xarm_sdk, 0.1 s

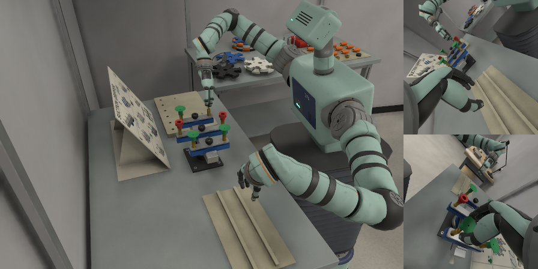R 463 -83 176, 1 0 -100, 17 99 0, 28, tips 13 19 104, 18 59 106, 3 59 105. L 442 356 139, 1 0 -100, -13 99 0, 36, tips 13 -15 104, 18 -64 105, 3 -63 105. Base. Camera 656 911 750, -13 -80 -58, -98 18 -3
right.set_servo_cartesian([462.8, -83.2, 176.3, -179.8, 0.3, 170.3])
right.set_gripper_position(291)
right.move_thumb(12.9, 18.8, 104.0)
right.move_index(17.7, 59.4, 105.7)
right.move_middle(3.5, 58.7, 105.1)
left.set_servo_cartesian([441.7, 356.2, 139.5, -179.9, 0.3, -172.6])
left.set_gripper_position(377)
left.move_thumb(12.7, -15.0, 104.3)
left.move_index(17.9, -63.5, 105.1)
left.move_middle(3.1, -63.2, 105.0)
base.move(0.0, 0.0, 0.0)

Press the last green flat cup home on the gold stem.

right.set_servo_cartesian([463.0, -83.3, 175.9, -179.2, 1.3, 170.3])
right.set_gripper_position(270)
right.move_thumb(13.4, 20.7, 104.5)
right.move_index(17.6, 58.2, 105.5)
right.move_middle(3.4, 58.6, 105.1)
left.set_servo_cartesian([441.5, 356.2, 139.5, -180.0, 0.3, -172.6])
left.set_gripper_position(379)
left.move_thumb(12.9, -14.8, 104.3)
